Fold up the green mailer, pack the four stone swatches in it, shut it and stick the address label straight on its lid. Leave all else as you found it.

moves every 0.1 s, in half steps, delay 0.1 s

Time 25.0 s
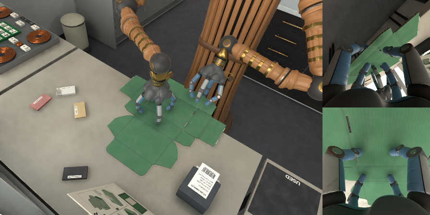C551 R511717418501600500517500402114t500435678i564500678m501568679r435500679e471643514 L566707431468582453582499443061t500540679i549501681m500460679r461500679e672649402

Rm499497500 L474466466506500497500i486498496
Ri505503502m499496500 L471476462i484497496
Rm499495500 L471486460498500502500i484496495
Rt500499500 L471496458495500505500i484496495
Ri506503502m499494500 L471504460493500505500i486496495
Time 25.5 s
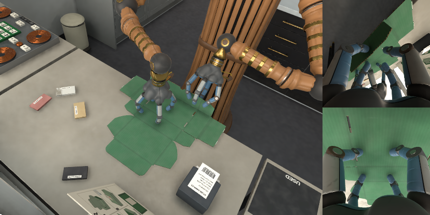C551 R511718418500600500517500401111t500436679i564500679m500567679r435499679e471643514 L559702421468583455582500442060t500540679i542502679m500460679r461500679e670645399

Rr500504500 L474510464493498505500i486496496
L479512471493500507500i488497496
Rm500496500 L486512478493500507500
L492510487493500505500i496499499
Ri506503502r500504501 L497506494i500500501
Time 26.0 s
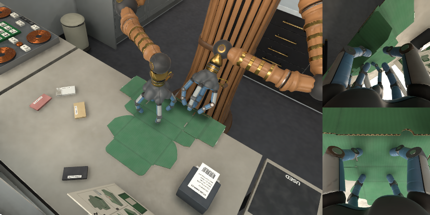C551 R511718418501600499517499401110t500435678i564500679m500565679r435500678e471643514 L554705414465579450582500442060t500540679i531498675m500460679r461500679e670645399

Ri507503502 L502498502500500500500i502501502
L511488514506500497500i504501503
Ri507502502 L519480527509500494500i506501503
L526482534509500492500i508501503
L530488535509500492500i508501503
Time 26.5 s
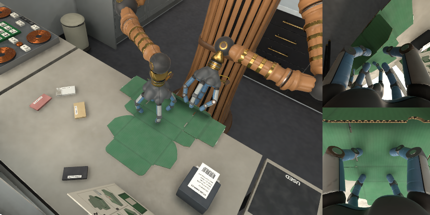C551 R511718418501600500517499401110t500435678i564500679m500565679r435500678e471643514 L558701419468583455582500442060t500540679i535499678m500460679r461500679e670645399

Ri507502502m499497500r500504502 L530490531509500492500i507502502
L528484524507500493500
Rr500505502 L527474514507500495500
R505522503 L525470502506498497500i499500499
Ri508502502m500499500 L522472496504498497500
